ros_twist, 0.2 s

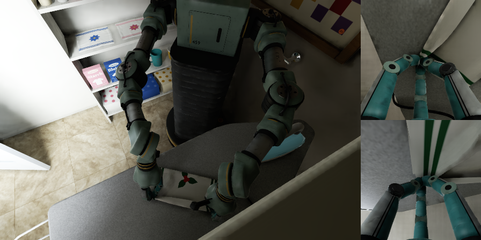R 741 -27 900, 43 11 -90, 35 90 28, 0, tips 0 -2 147, 7 5 148, -8 5 148. L 717 203 900, 21 0 -98, -41 -91 -9, 0, tips 0 5 148, 9 -5 148, -5 -4 149. Camera 802 107 1569, -50 -16 -85, -31 95 0

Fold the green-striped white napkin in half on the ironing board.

right_twist: {linear: {x: 0.000, y: 0.000, z: 0.000}, angular: {x: 0.00, y: 0.00, z: 0.00}}
right_gripper: {position: 0.006}
right_thumb: {thumb_x: 0.000, thumb_y: -0.066, thumb_z: 0.028}
right_index: {index_x: 0.052, index_y: 0.036, index_z: 0.041}
right_middle: {middle_x: -0.056, middle_y: 0.030, middle_z: 0.036}
left_twist: {linear: {x: -0.002, y: -0.004, z: 0.000}, angular: {x: 0.00, y: 0.00, z: 0.00}}
left_gripper: {position: 0.006}
left_thumb: {thumb_x: 0.000, thumb_y: 0.058, thumb_z: 0.026}
left_index: {index_x: 0.051, index_y: -0.032, index_z: 0.039}
left_middle: {middle_x: -0.063, middle_y: -0.034, middle_z: 0.039}
